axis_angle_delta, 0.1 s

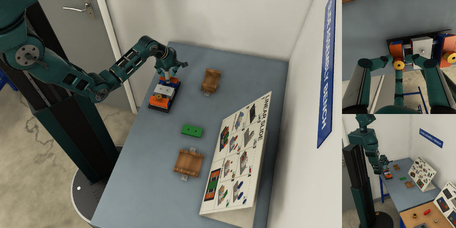R -6 465 73, 0 1 -100, 1 -100 -1, 34, tips 0 -25 152, 21 12 152, -22 13 153. Base. Camera 791 78 1128, -49 23 -84, 51 86 -6

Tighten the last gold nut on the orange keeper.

position: 0.0 -0.1 0.0; rotation: -0.15 0.42 -0.89 1.1; gripper: 2.4; thumb: 0.0 0.4 0.0; index: -0.4 -0.2 0.0; middle: 0.5 -0.3 0.0
base: 0.0 0.0 0.0
